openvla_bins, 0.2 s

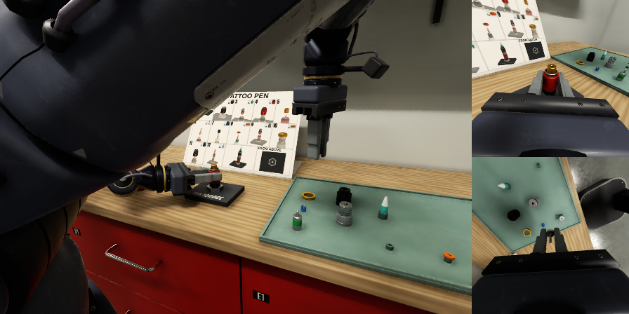R 155 -11 456, 3 96 28, -73 21 -65, 15. L -57 47 645, 92 -4 39, 39 25 -89, 29. Base. Camera 288, -3 -96 -29

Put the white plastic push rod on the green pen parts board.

153 143 111 129 141 133 30 128 128 128 128 128 128 0 128 128 128
